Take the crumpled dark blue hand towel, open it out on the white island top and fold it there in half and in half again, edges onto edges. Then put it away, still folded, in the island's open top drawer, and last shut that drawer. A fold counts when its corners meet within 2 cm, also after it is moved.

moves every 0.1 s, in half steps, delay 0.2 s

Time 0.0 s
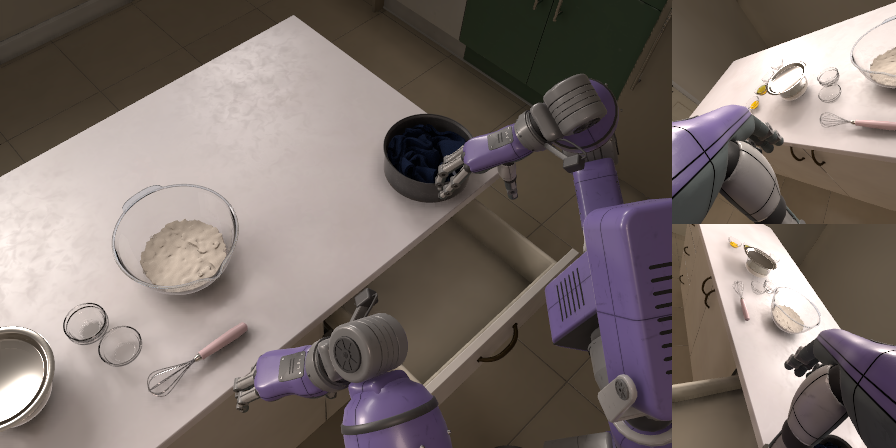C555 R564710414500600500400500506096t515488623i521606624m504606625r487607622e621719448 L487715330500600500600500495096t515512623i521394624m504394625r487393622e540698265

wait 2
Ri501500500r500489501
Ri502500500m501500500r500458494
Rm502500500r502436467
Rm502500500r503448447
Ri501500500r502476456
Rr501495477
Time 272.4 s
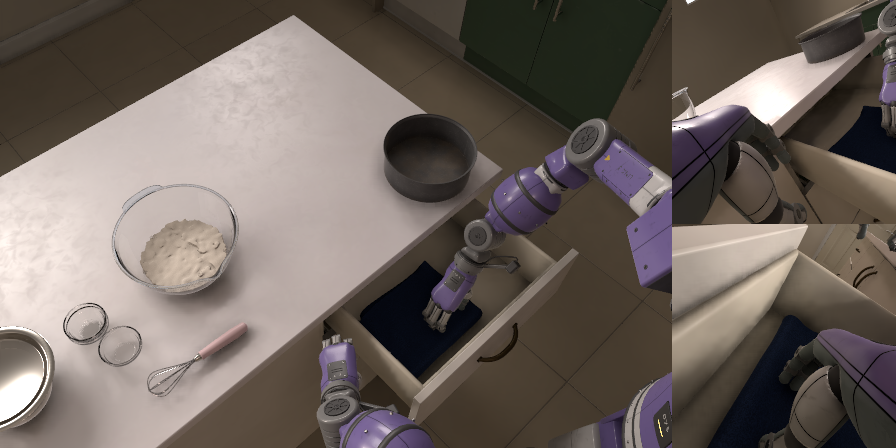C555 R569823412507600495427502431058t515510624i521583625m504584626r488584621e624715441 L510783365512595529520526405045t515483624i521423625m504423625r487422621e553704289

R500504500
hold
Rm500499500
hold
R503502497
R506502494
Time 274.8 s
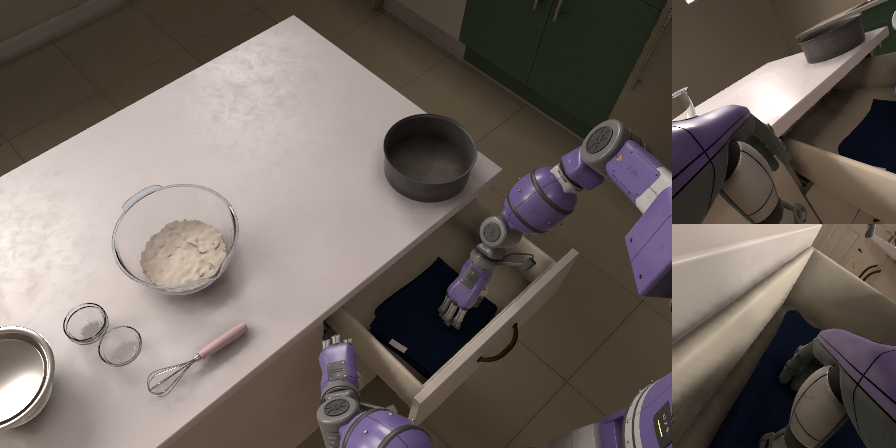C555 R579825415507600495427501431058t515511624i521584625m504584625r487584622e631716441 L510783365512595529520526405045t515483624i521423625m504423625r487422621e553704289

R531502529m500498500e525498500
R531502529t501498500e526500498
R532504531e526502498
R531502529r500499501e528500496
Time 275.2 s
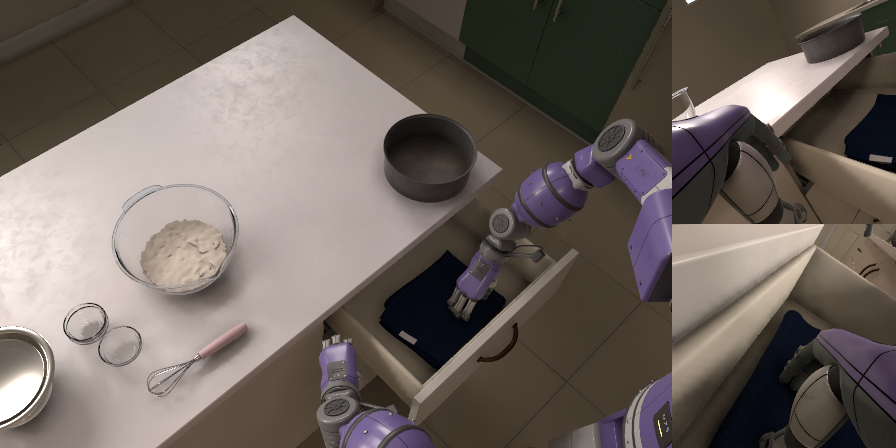C555 R585825421507600495427501431058t515511624i521584625m504584625r488584621e637715441 L510783365512595529520526405045t515483624i521423625m504423625r487422621e553704289

R526502523t500498501i500499501
hold
R505504506i501499500r499500500
Ri500501500r499499500
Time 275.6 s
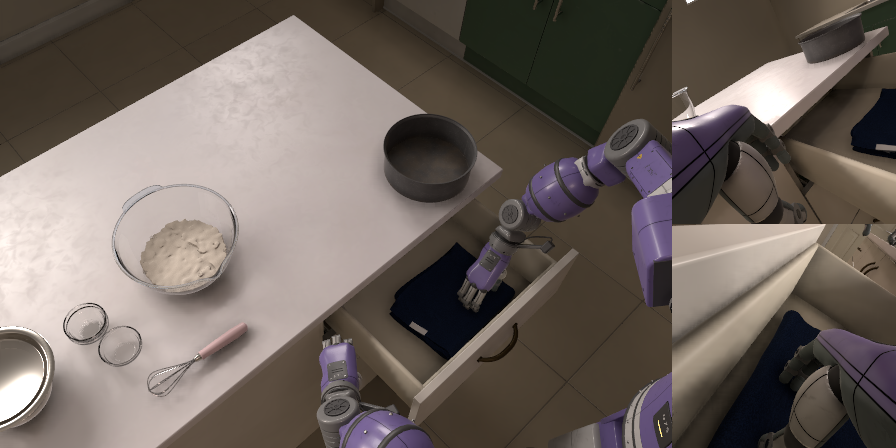C555 R590825426507600495427501431058t516510624i521584625m504583625r488583622e642715441 L510783365512595529519526405045t515483624i521423625m504423625r487422621e553704289

Rt500506499i500498499m500498499r500495500
Rt500513498i500494499m500496499e508506496
Rt501518497i500491499m500494499e518514491
R500502500t500513498i500492499m500494500r500494500e526524485
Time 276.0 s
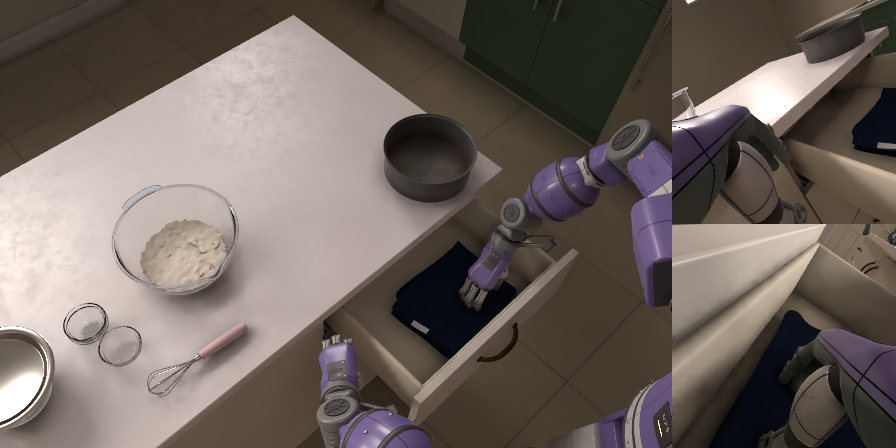C555 R591825427507600495427501431055t516512625i521582625m504582625r487582622e642715441 L510783365512595529520526405045t515483624i521423625m504423625r487422621e553704289

Rt500506499i500494500m500494500r500493500e531528481
Rt499500500m500495500r500492500e533532477
Rt500498501r500494500e534534473
Rt500497501m500497501r500495499e531538470
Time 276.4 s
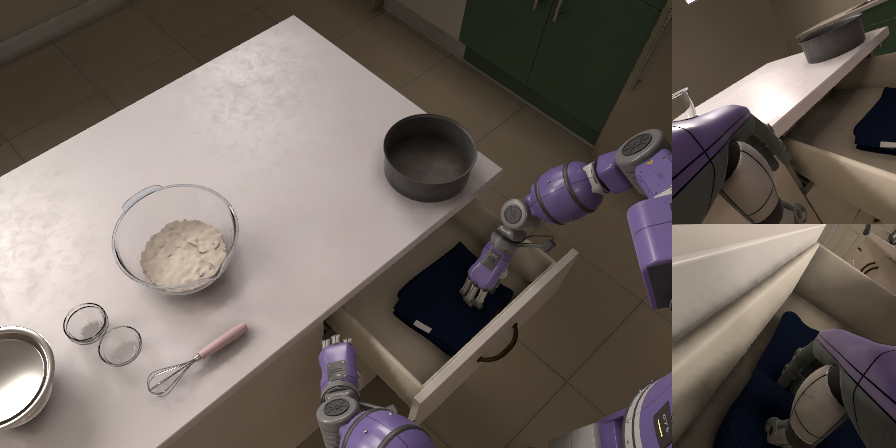C555 R591825426507600495428501431034t516526623i521574625m504576624r488575622e647719438 L510783365512595529520526405045t515483624i521423625m504423625r487422621e553704289

Rr500496499e530542463
R499498502e531540462
R499480502501502503500m500498500r500497500e530516478
R497462503501504503500e528488498
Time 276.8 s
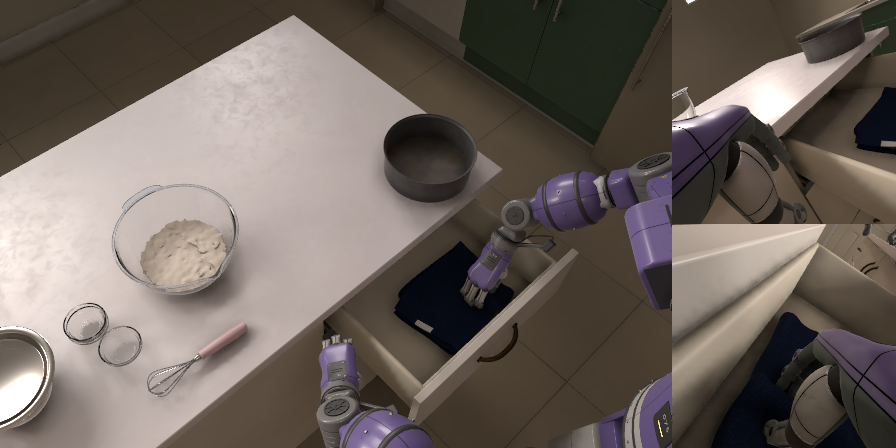C555 R591825426507600495428501431034t516523624i521573625m504573625r488570621e653727432 L510783365512595529519526405045t515483624i521423625m504423625r487422621e553704289

R487454502501510504500
R481462500501520503500t499495501i500503501m500504500r500508500
R479472500501528503500t499490500i500509500m500510500r500512500
R485482500502526501500t500488500i500510500m500511500r500512500
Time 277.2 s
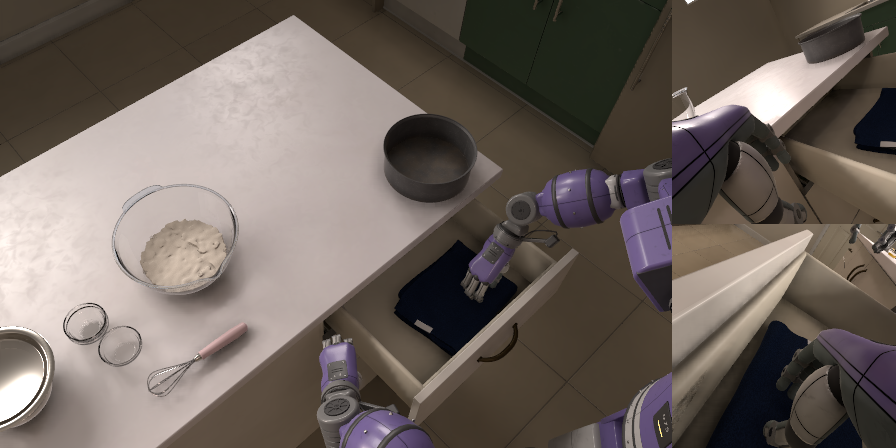C555 R589817427504600495424500435034t516523624i521573625m504571625r488568622e659726430 L510783365512595529519526405045t515483624i521423625m504423625r487422621e553704289

Rm500508500r500510500
R498500499500504500500t500496500
hold
hold
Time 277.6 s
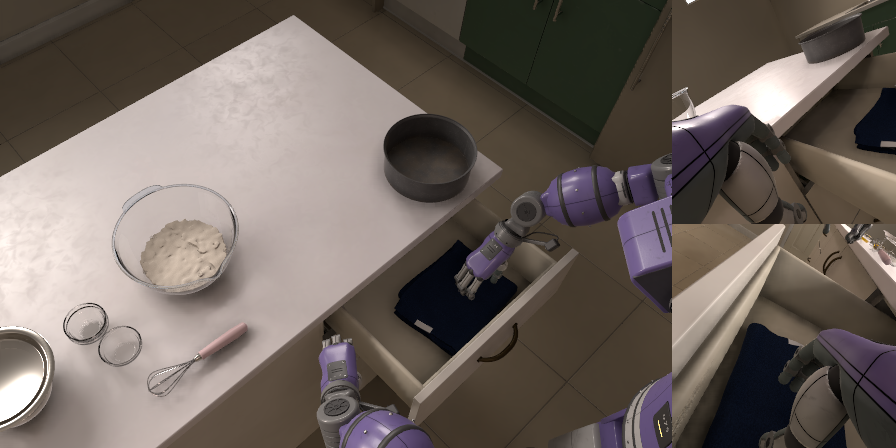C555 R587814427503600496416501446056t515511624i521582625m504582625r487582622e662723431 L510783365512595529520526405045t515483624i521423625m504423625r487422621e553704289

R490496499500516500500
R482490498502530501500
R477488499502538501500
R475488498502538501500
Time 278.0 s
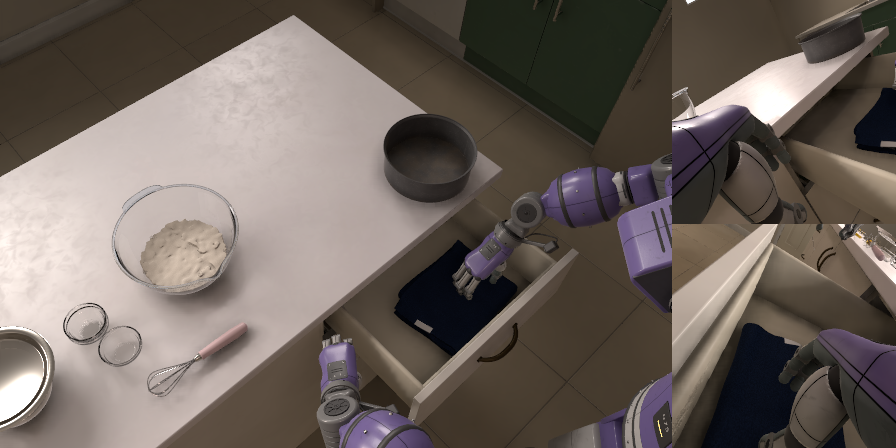C555 R585814426503600495412500453057t515510624i521583625m504583625r487584622e662723431 L510783365512595529520526405045t515483624i521423625m504423625r487422621e553704289

R476490497500538500500
R477488495499536502500
R477490495499538502500
R477492495502538501500
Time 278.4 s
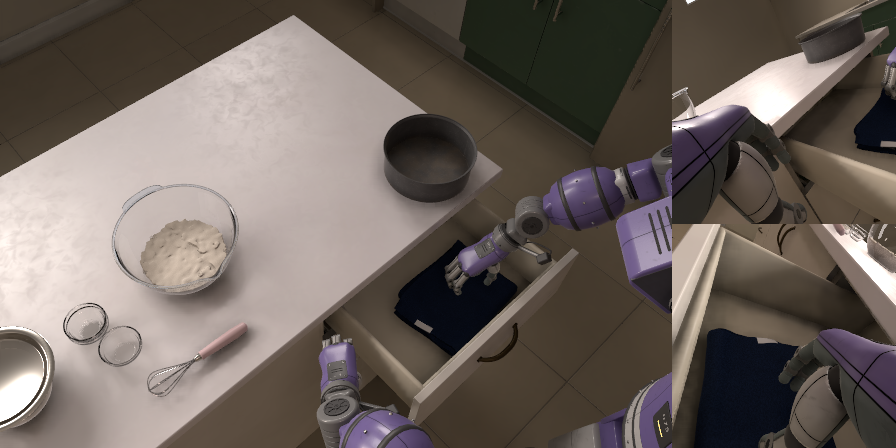C555 R580812426502600496403501478057t515510624i521583625m504583625r487584622e662719433 L510783365512595529520526405045t515483624i521423625m504423625r487422621e553704289

R478494497502540501500
R480498498504538501500
R480500498504538501500
R482500496504538501500
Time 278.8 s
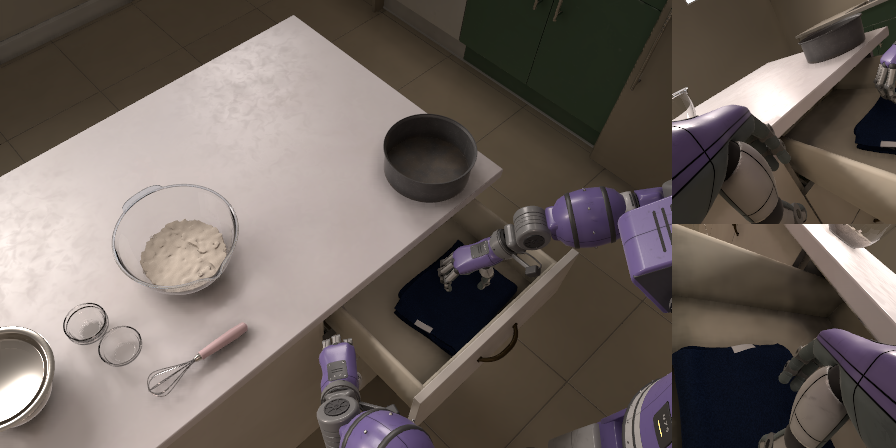C555 R576810425500600496400500505057t515510624i521583625m504583625r487584622e667730423 L510783365512595529520526405045t515483624i521423625m504423625r487422621e553704289

R485502495503538503500
R485504495503538503500
R483506493504538501500
R483506493504536501500
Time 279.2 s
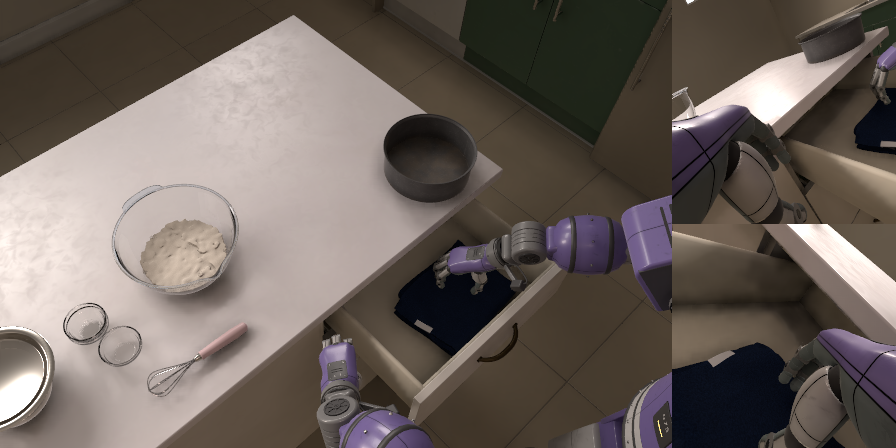C555 R572810425497600499405498531057t515510624i521583625m504583625r487584622e668743407 L510783365512595529519526405045t515483624i521423625m504423625r487422621e553704289

R483508493504538501500
R485508493504538501500e468534435
R485508495504538501500e468526450
R485506495504534501500e472518464
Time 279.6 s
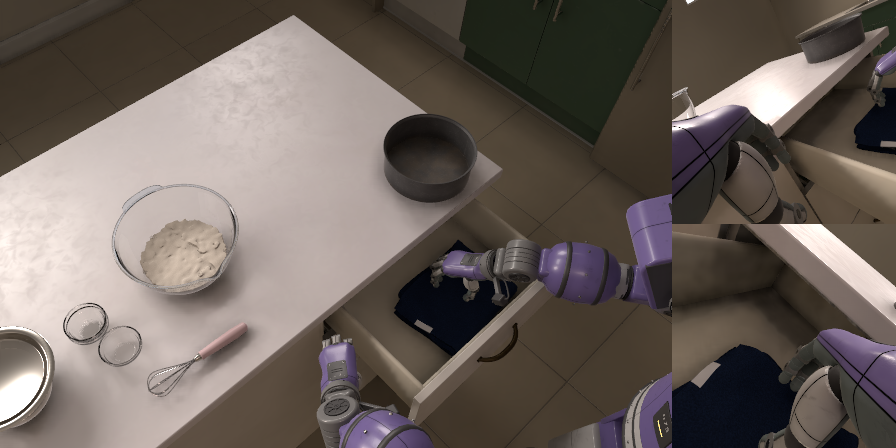C555 R569812423497600501417496556057t515510624i521583625m504583625r487584622e663754390 L510783365512595529519526405045t515483624i521423625m504423625r487422621e553704289

R489504496502522501500e480512477
hold
hold
hold
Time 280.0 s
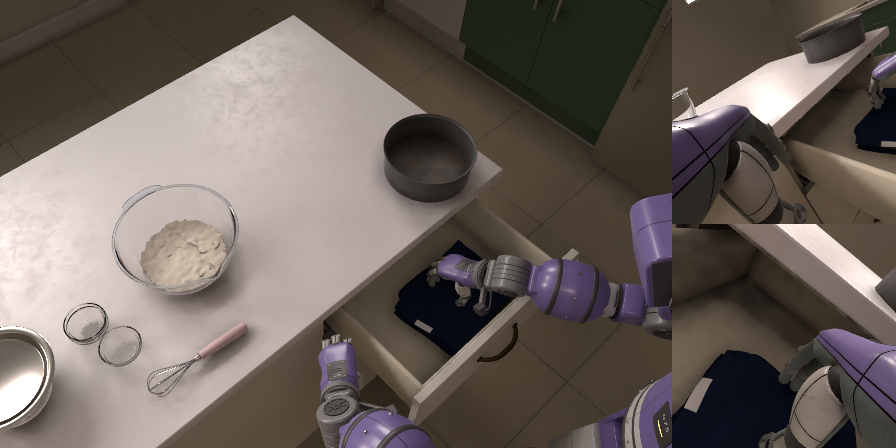C555 R566813423496600504430495571057t515510624i521583625m504583625r487584622e657758382 L510783365512595529520526405045t515483624i521423625m504423625r487422621e553704289

Ri500501500
Rt516508501i501511499m500505501r500501500
Rt543530494i502529495m500518502r499511500
Rt554554477i504546484m500541497r498532496
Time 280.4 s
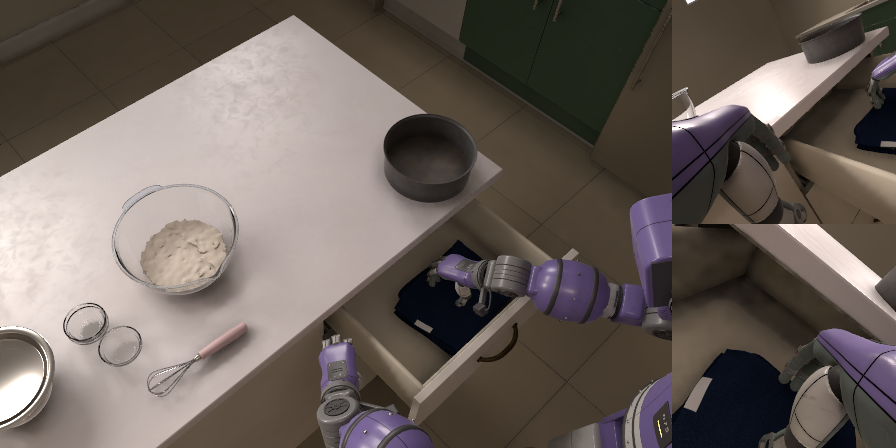C555 R566813423496600504430495571058t515511624i521583625m504583625r487584622e657758382 L510783365512595529520526405045t515483624i521423625m504423625r487422621e553704288

Rt538570460i505547475m500555484r496550484
Rt500569455i503527482m501545481r496544480
Rt487544469i502512489r498524485
Rt484522484i500505495m500513489r499512490
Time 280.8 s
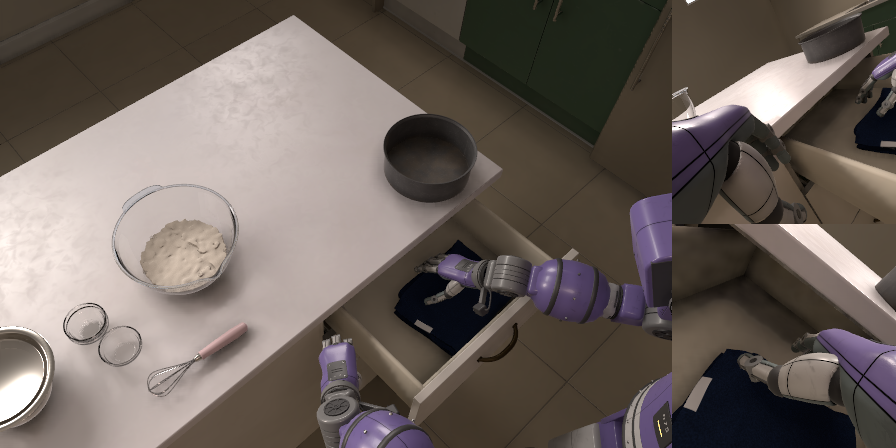C555 R566813423496600504430495571048t574570597i526634607m504632619r485624614e657758382 L510783365512595529520526405045t515483624i521423625m504423625r487422621e553704289

Rt493506496i500496503m500503497r499505496
Rt500499501i498473512m500483509r500493505
Rt503496503i497450510m500455514r502467514
Rt504494505i497451501m500444504r504446509
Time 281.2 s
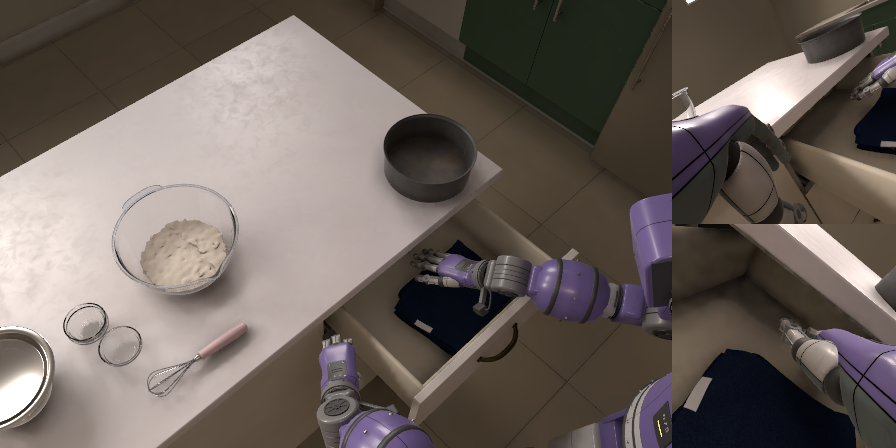C555 R566813423496600504430495571025t558603574i526637603m504649607r483643600e657758382 L510783365512595529520526405045t515483624i521423625m504423625r487422621e553704289

Rt506495503i499467492m500455495r503450498
Rr502470493
Rt503498501m500492496
Rm500497498r500496497
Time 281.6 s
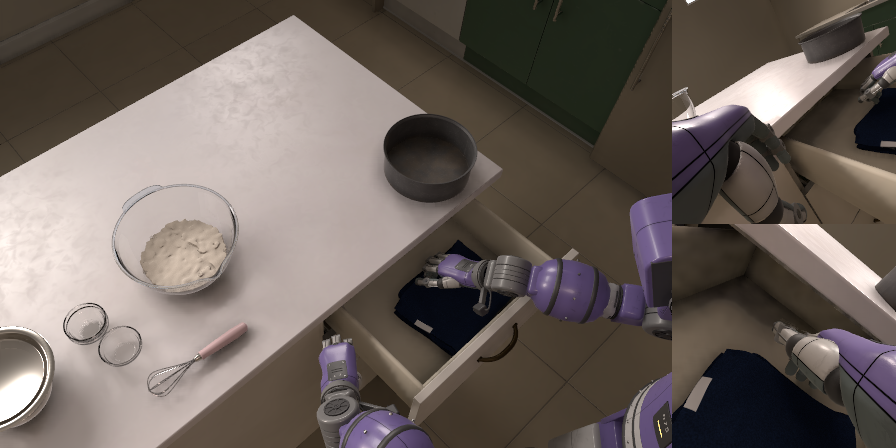C555 R566813423496600504430495571000t563597579i523582607m504589614r486586610e657758382 L510783365512595529520526405045t515483624i521423625m504423625r487422621e553704289

hold
Rr500498499e509488537
Re517476572
Re515466593
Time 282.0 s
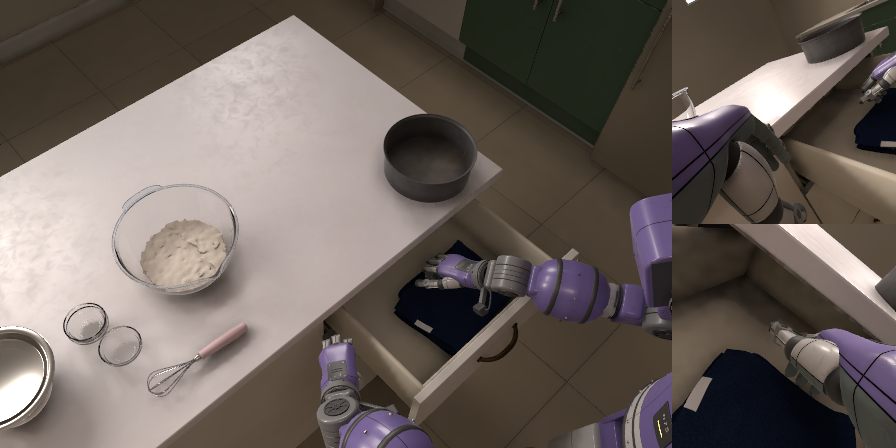C555 R566813422496600504430495571000t565596580i523580605m504584611r487579605e657758382 L510783365512595529520526405045t515483624i521423625m504423625r487422621e553704289

Re506462594
Re498460592
Re491456589
Re483452587
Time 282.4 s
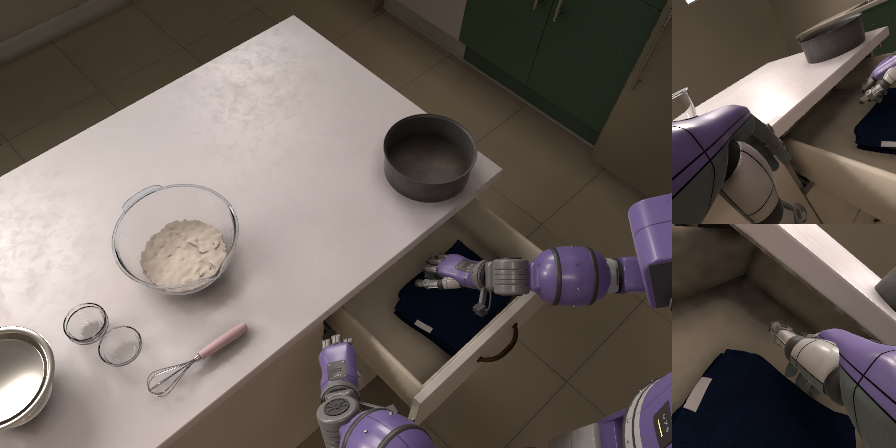C555 R566813423496600504430495571000t565596580i523580605m504584611r487578606e660752398 L510783365512595529520526405045t515483624i521423625m504423625r487422621e553704289

Re474448584
Re468450576
Re461448571
Re456448566
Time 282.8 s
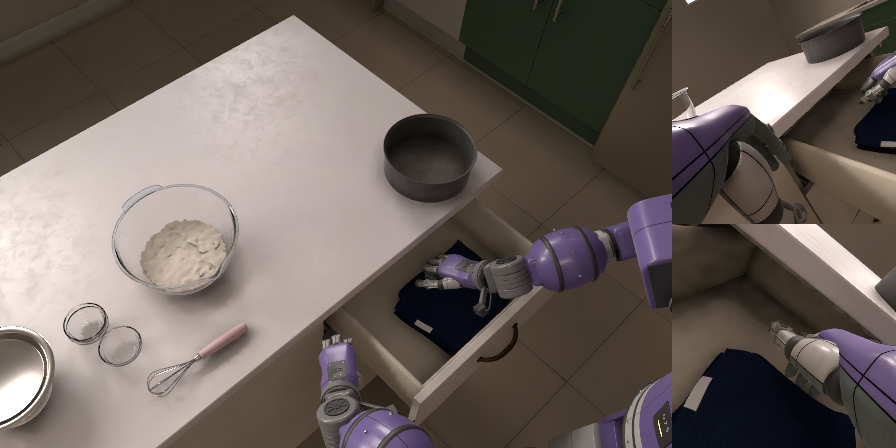C555 R566813423496600504430494571000t565596580i523580605m504584611r487578606e657742416 L510783365512595529520526405045t515483624i521423625m504423625r487422621e553704289

R498498499e453450556
R500500500e456456545
Re473472525
hold
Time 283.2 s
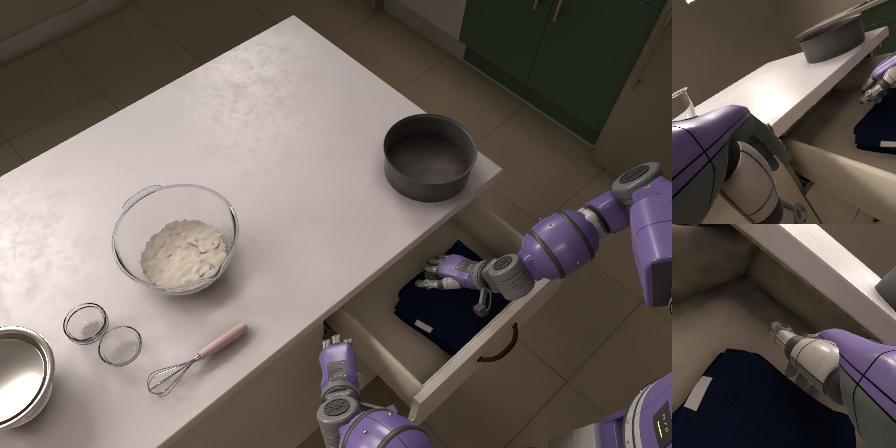C555 R566813422496600504430495571000t565596580i523580605m504584611r487578606e648732430 L510783365512595529520526405045t515483624i521423625m504423625r487422621e552704288

hold
hold
hold
Rm500494503r501494503
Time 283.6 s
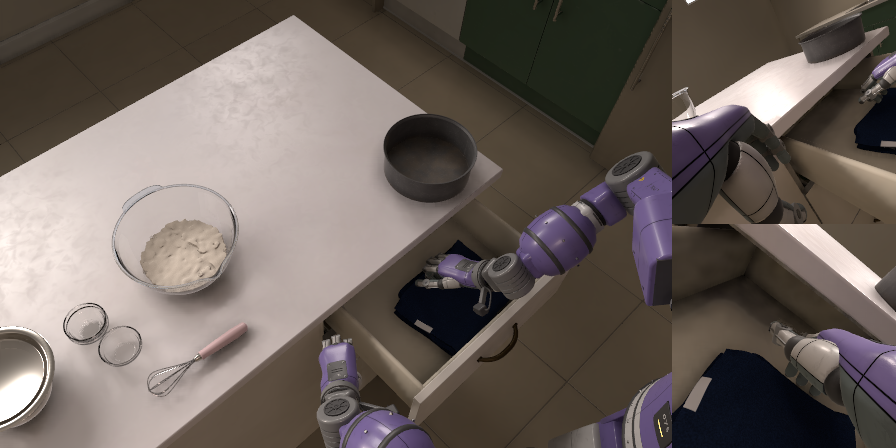C555 R566813423496600504430495571000t565596580i523580605m504584611r487578606e645729433 L510783365512595529520526405045t515483624i521423625m504423625r487422621e553704289

Rm500501503r501497503
Rm500511502r501504503
Rm500513502r500512502
Rm500513501r499512502
Rm500513500r498512501
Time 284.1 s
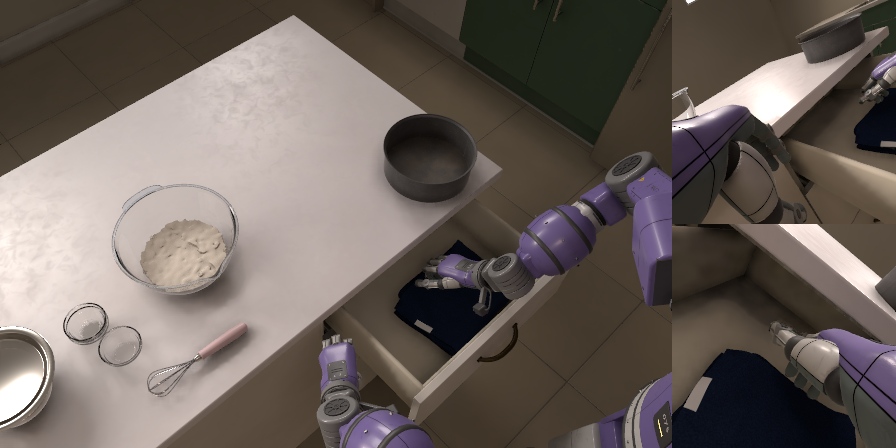C555 R566813423496600504430495571000t565596580i523580605m504585614r488576609e645729433 L510783365512595529520526405045t515483624i521423625m504423625r487422621e553704289

Rm500513499r498513500
Rm500513499r499513499
Rm500511499r499513499
Rm500508500r499512498
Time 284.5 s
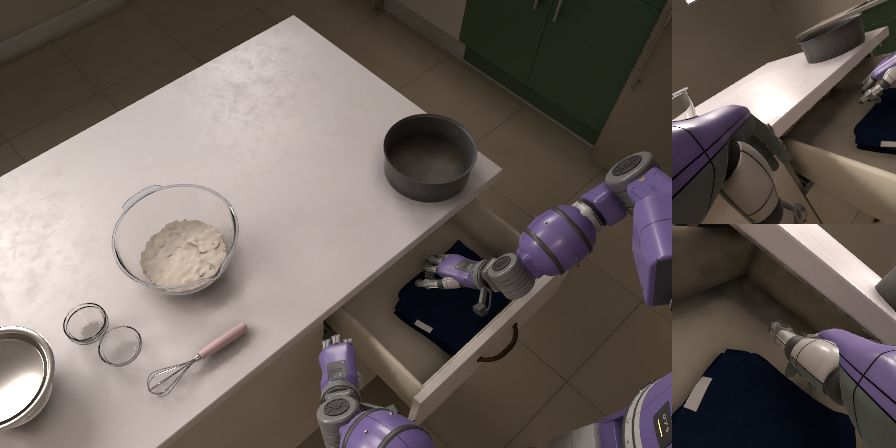C555 R566813423496600504430495571000t565596580i523580605m504603615r486592611e645729433 L510783365512595529520526405045t515483624i521423625m504423625r487422621e553704289

Rm500507500r499509499
Rm500505500r500507499
R499502502m500505500r500505500
R489518507502500501500m500505500r500505500
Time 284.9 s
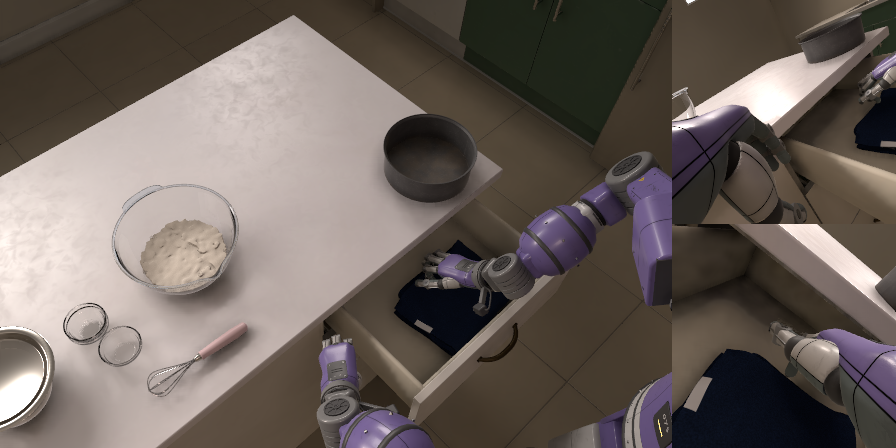C555 R566813423496600504430495571000t565596580i523580605m504615614r485607609e645729433 L510783365512595529520526405045t515483624i521423625m504423625r487422621e553704289

R476536516m500504500r500504501
R471542520501500503500m500504500r500504500
R470538522501500503500m500504500r500504500
R474532521m500504500r500505500
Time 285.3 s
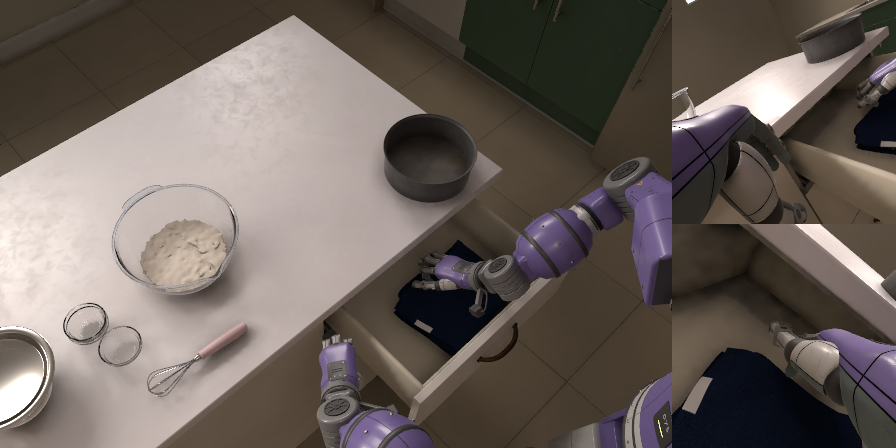C555 R564816424496600504430494571000t565596580i523580605m504621614r485614609e643732431 L510783365512595529520526405045t515483624i521423625m504423625r487422621e553704289

R476524522m500504500
R481518521m500504500r499504500
R481516521m500504500r499505499
R481516521m500504500r499505499
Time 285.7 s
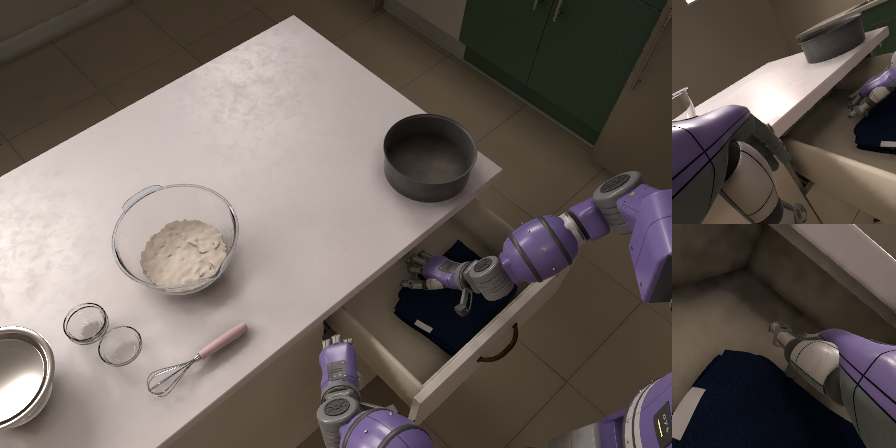C555 R558823429495600505430493571000t565596580i523580605m504626614r485620610e640737427 L510783365512595529520526405045t515483624i521423625m504423625r487422621e553704289

R481512521m500504499r500505499
R487508515m500505499r500505499
Rm500505499r500505499
Rm500504499r500505498
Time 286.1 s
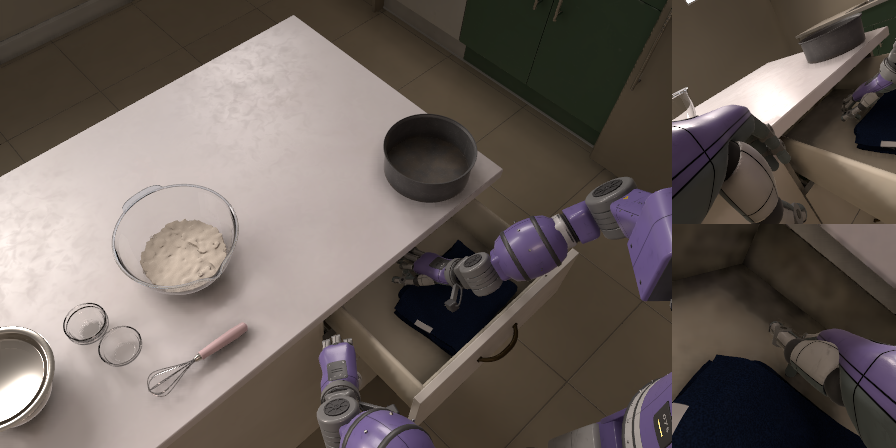C555 R554826433495600505430493571000t565596580i523580605m504631614r484625609e636738426 L510783365512595529520526405045t515483624i521423625m504423625r487422621e553704289

Rm500505498r500505497
R500500500502500501500m500505498r499505497
R496506505507502498500m500505498r499504498
R493512508512502495500m500504498r499503498
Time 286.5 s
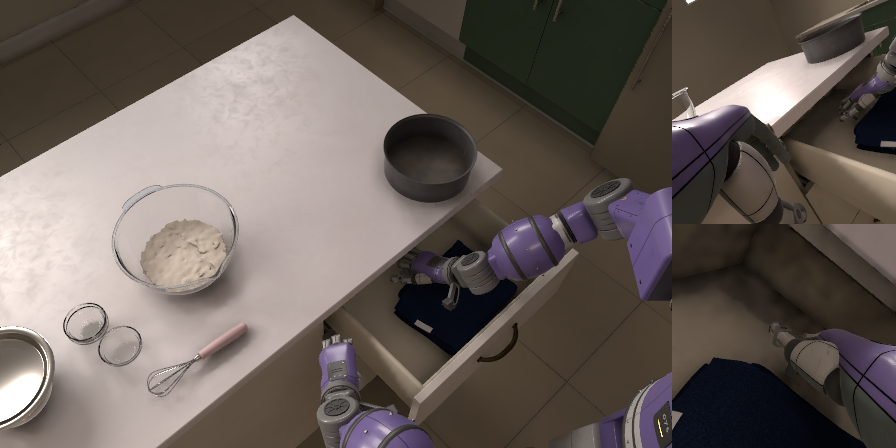C555 R554827434495600505430493571000t565596580i523580605m504638612r484633606e635739426 L510783365512595529520526405045t515483624i521423625m504423625r487422621e553704289

R489514509513500493500m500504498r500503498
R491514508513500493500m500504497r500504498
R492514506508502494500m500504497
R496516505m500504497r500503498
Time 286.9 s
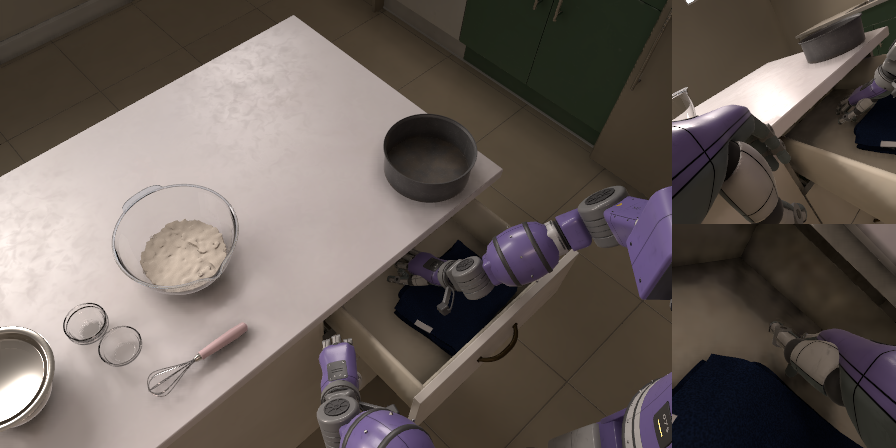C555 R552829436499599512430490571001t565596580i523580605m504644609r483637603e633741423 L510783365512595529520526405045t515483624i521423625m504423625r487422621e553704289

R495516503503500499500r500504496
R497516501m500503498r500504496
Rm500503498
R500504500r500502499
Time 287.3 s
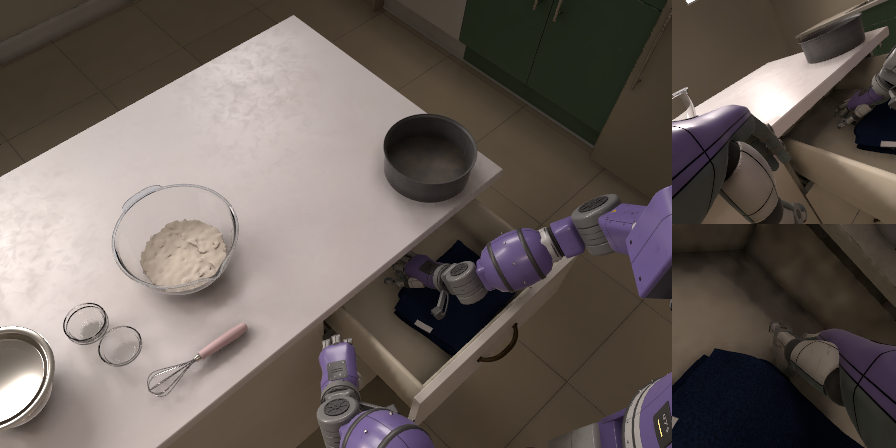C555 R551832436501599516430489571004t565596580i523580605m504648606r483642600e630744420 L510783365512595529520526405045t515483624i521423625m504423625r487422621e553704289

Rm500503498r500501499
Rm500502498
hold
R503500497497500501500
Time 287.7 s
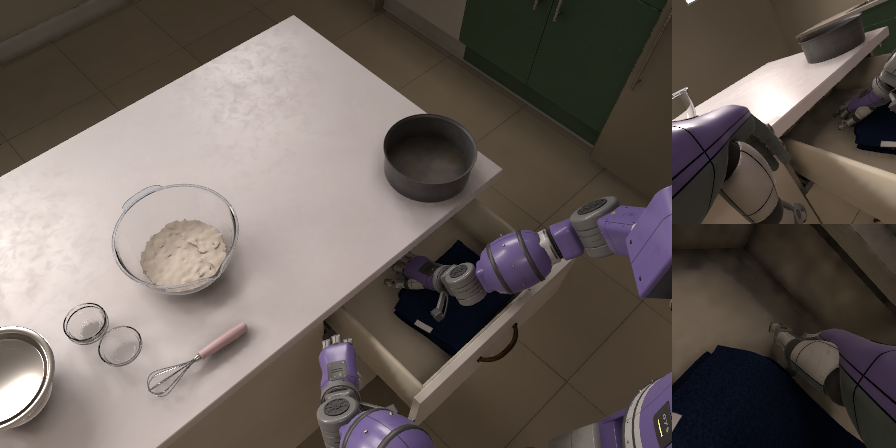C555 R551833437501599516430489571006t565596580i523580605m504652603r483645598e630745420 L510783365512595529520526405045t515483624i521423625m504423625r487422621e553704289

R506500494492500504500e507492513
R509500492490500505500
R511502491488498505500
R507500490490498505500
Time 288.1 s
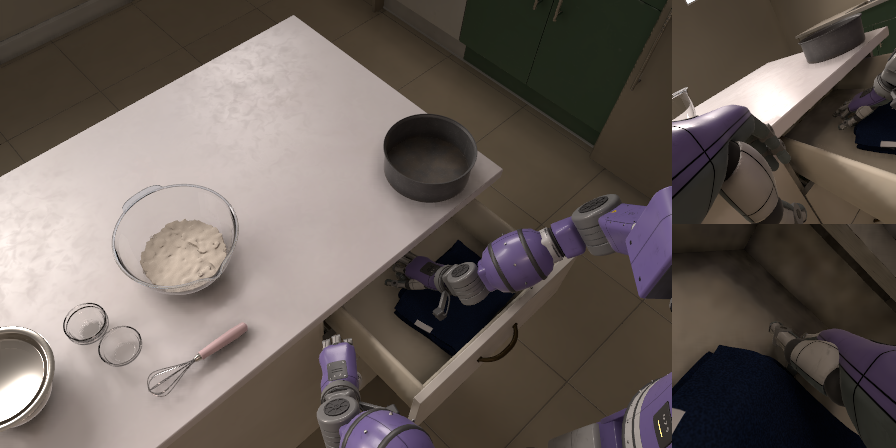C555 R552833436499599513430490571006t565596580i523580605m504653602r483645597e630744420 L510783365512595529519526405045t515483624i521423625m504423625r487422621e553704289

R509500492490500505500
R507498492492500504500
R509498492495500503500
R507498492495500503500
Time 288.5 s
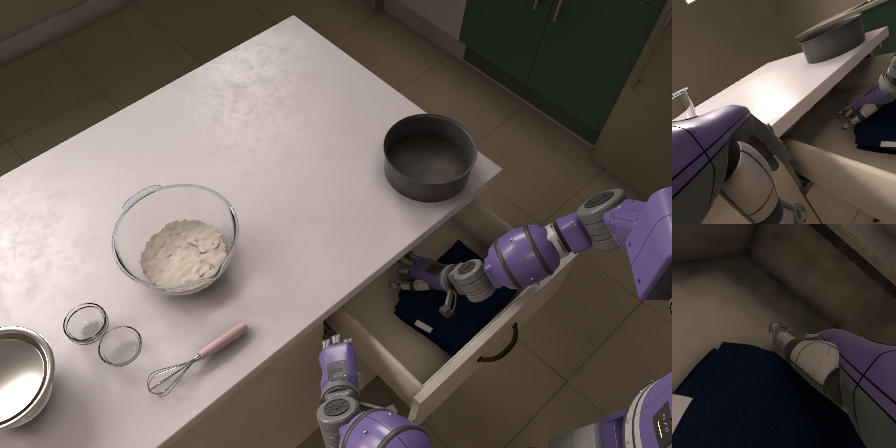C555 R554833433496600505430493571006t565596580i523580605m504653602r483645597e633742422 L510783365512595529520526405045t515483624i521423625m504423625r487422621e552704288

R509498492
R506496494496500501500
R506494495
R504492495
